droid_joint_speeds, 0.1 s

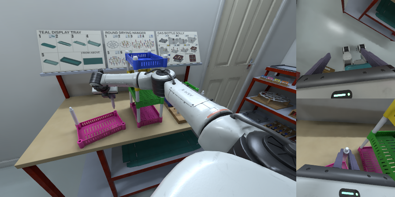R joints 96 33 -102 59 -125 72 79, 728 -415 171, 50 -50 -71, -71 -71 0, 18. L joints 101 36 -71 130 -66 103 -82, 281 117 232, 0 0 -100, 0 -100 0, 128. Torso joints 355. Base. Head -51 30. Camera 128 -70 529, 55 -67 -50, -77 -63 0

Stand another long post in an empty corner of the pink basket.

[-0.14, -0.03, -0.02, -0.08, -0.06, -0.12, 0.06, 1.00, 0.00, 0.01, 0.00, 0.00, 0.00, 0.00, -0.01, 0.00, 0.000, 0.000, 0.000, 0.00, 0.00, 0.00]
